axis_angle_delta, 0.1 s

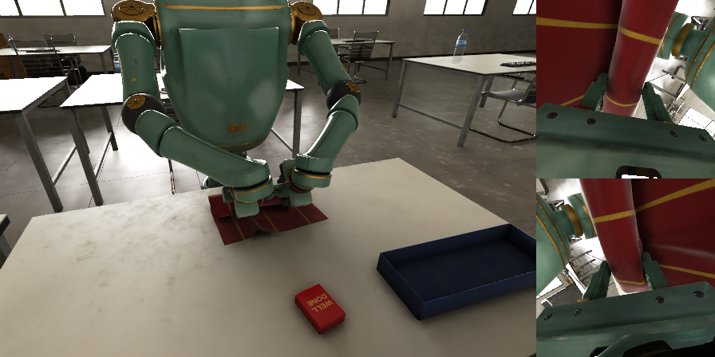R 395 -61 45, -74 1 -67, 67 0 -74, 48. L 392 69 40, -73 0 -68, -68 1 73, 53. Base. Camera 1029 -187 461, -83 27 -48, 31 95 0

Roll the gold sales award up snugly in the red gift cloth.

right position: -0.3 0.0 -0.4; rotation: -0.12 -0.88 0.46 1.1; gripper: 4.3
left position: 0.0 0.0 0.0; rotation: 0.46 0.79 0.42 0.4; gripper: 4.8
base: 0.0 0.0 0.0
